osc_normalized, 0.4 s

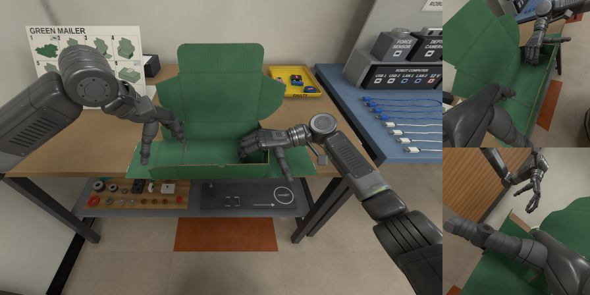R 561 -93 782, 1 50 -86, -3 86 50, 63, tips 122 3 33, 21 80 125, 4 81 125, -13 81 122, -30 93 108. L 492 141 911, -15 5 -99, -81 57 16, 96, tips 15 12 123, 21 -103 125, 4 -106 125, -13 -107 122, -28 -103 103. Base. Head 0 37. Camera 161 1 1262, 69 0 -73, 0 -100 0

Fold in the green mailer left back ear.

[-0.001, 0.002, 0.001, 0.000, 0.000, 0.000, -0.30, 0.000, 0.000, 0.000, 0.000, 0.000, 0.000, 0.000, 0.000, 0.000, 0.000, 0.000, 0.000, 0.009, -0.018, 0.006, 0.114, 0.596, -0.082, -0.162, -0.230, -0.532, -1.00, 0.000, 0.000, 0.000, 0.000, 0.000, 0.000, 0.000, 0.000, 0.000, 0.000, 0.000, 0.000, 0.000, 0.000, 0.000, 0.000, 0.000, 0.000, 0.000, 0.000]
